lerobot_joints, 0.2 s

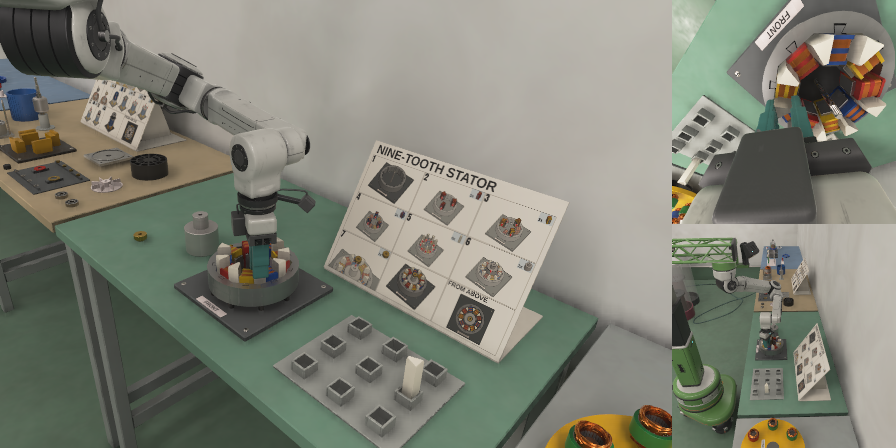R joints -37 71 114 128 -60 -83 117, 559 -139 92, 0 0 -100, 54 84 0, 22. Torso joints 565. Base. Camera -1 -755 616, 70 55 -46, 64 -77 5
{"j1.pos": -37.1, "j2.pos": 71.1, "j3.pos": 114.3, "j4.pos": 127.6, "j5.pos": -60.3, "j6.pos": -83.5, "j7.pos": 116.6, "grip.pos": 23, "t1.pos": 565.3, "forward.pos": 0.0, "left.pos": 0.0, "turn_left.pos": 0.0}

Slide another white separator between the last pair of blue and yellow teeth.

{"j1.pos": -37.0, "j2.pos": 71.1, "j3.pos": 114.3, "j4.pos": 127.6, "j5.pos": -60.3, "j6.pos": -83.5, "j7.pos": 116.6, "grip.pos": 35, "t1.pos": 565.3, "forward.pos": 0.0, "left.pos": 0.0, "turn_left.pos": 0.0}
